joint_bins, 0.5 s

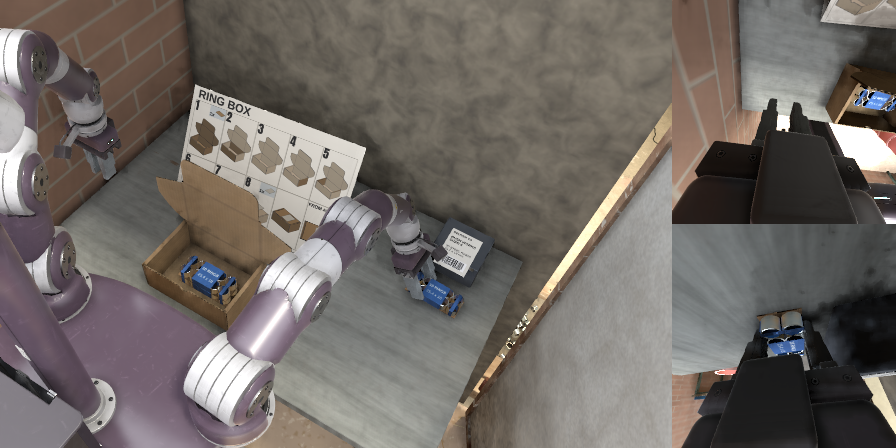R joints 4 77 6 52 -38 52 -65, 588 -331 878, -3 -48 -87, 100 -6 0, 52. L joints 30 10 26 108 0 36 -30, 352 356 1064, -1 0 -100, 0 -100 0, 21. Torso joints 798. Base. Camera -202 -430 2056, 56 24 -79, 49 -87 9

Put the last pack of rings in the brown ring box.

127 106 137 149 124 122 136 114 128 128 128 128 128 128 128 56 128 128 128 128
